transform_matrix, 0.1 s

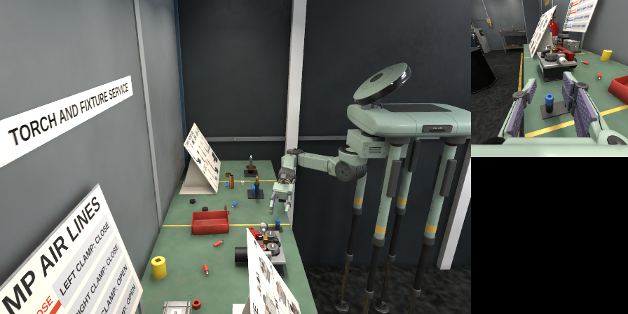R 610 289 88, 26 95 -19, 96 -26 0, 47. Base. Camera 784 1391 730, 0 -94 -35, -100 0 -1
matrix: 0.046 0.964 0.261 0.610 0.181 -0.265 0.947 0.289 0.982 0.004 -0.187 0.088; gripper: 0.047
base: 0.000 0.000 0.000

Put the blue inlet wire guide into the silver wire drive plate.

matrix: 0.054 0.964 0.259 0.612 0.180 -0.265 0.947 0.291 0.982 -0.005 -0.188 0.071; gripper: 0.042
